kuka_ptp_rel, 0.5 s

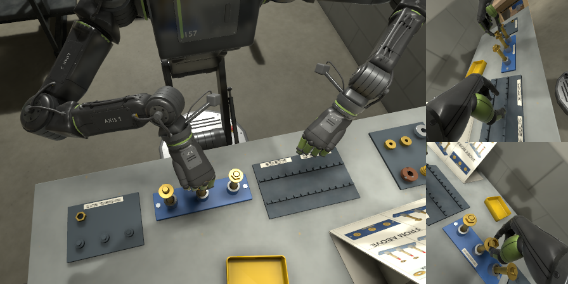R joints 64 40 -63 121 48 -86 52, 460 -97 148, -1 0 -100, 95 32 -1, 10, tips 16 29 124, 15 63 126, 7 45 64, -10 43 57, -22 42 52. L joints 98 68 -108 118 97 -44 -15, 420 204 124, 0 0 -100, -50 87 0, 19, tips 15 -23 124, 15 -71 125, 6 -43 74, -10 -40 65, -21 -39 60. Torso joints 440. Base. Camera 693 -129 786, -46 12 -88, 23 97 1

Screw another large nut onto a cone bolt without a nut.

R: PTP_REL {A1 2.38, A2 -0.67, A3 -0.95, A4 0.79, A5 -0.23, A6 -3.15, A7 5.47}
R: GRIP(0.0)
L: PTP_REL {A1 0.27, A2 0.17, A3 0.12, A4 0.23, A5 0.09, A6 -0.26, A7 0.12}
L: GRIP(18.9)
SET_torso({t1 -1.9})
